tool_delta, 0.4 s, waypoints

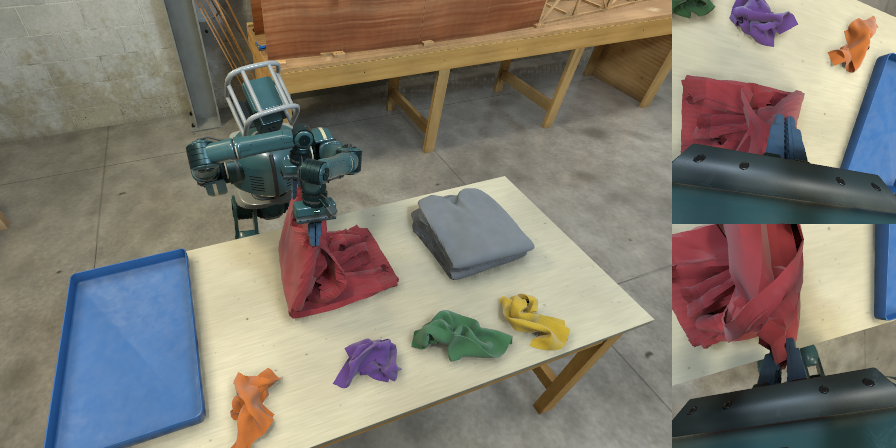R -129 866 1020, -14 98 -16, -93 -18 -31, 8. L -60 835 784, -3 97 -26, -94 -11 -31, 3. Base. Camera 1938, 0 70 71, 100 0 0

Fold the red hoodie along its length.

R500500500501499500496 L500499501500500500497 B499556500
